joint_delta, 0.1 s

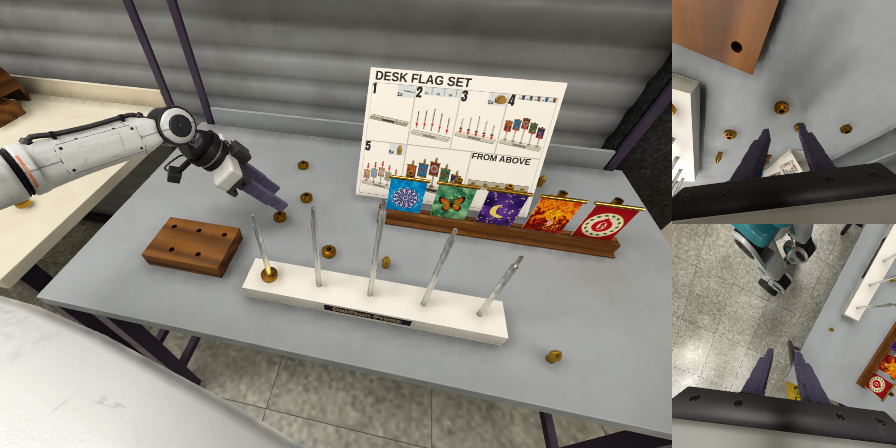R joints 135 81 -99 122 -64 115 -73, 300 -361 338, 0 1 -100, 87 50 0, 38. L joints 48 68 -57 84 97 -52 -38, 559 377 71, 43 -38 -82, 66 75 0, 51. Torso joints 350. Base. Head 25 48. Camera 141 33 558, 61 28 -74, 42 -91 0

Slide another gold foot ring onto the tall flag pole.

L480487498482501521482500 B500500500 E499500
